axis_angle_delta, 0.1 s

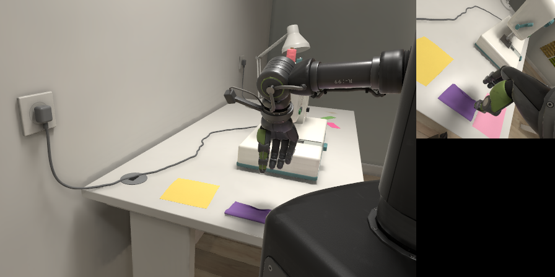R 514 -203 851, -16 17 -97, 68 -70 -23, 47, tips 16 18 113, 25 82 113, 7 82 115, -11 83 112, -28 82 98. Camera -41 184 1133, 87 -38 -32, -38 -92 4

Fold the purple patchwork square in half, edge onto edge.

position: -0.1 0.2 0.7; rotation: -0.68 -0.73 0.00 1.3; gripper: 7.5; thumb: 0.0 -1.5 0.0; index: 0.0 1.4 -0.2; middle: 0.0 1.5 0.0; ring: 0.0 1.3 0.0; little: -0.1 0.9 -0.3
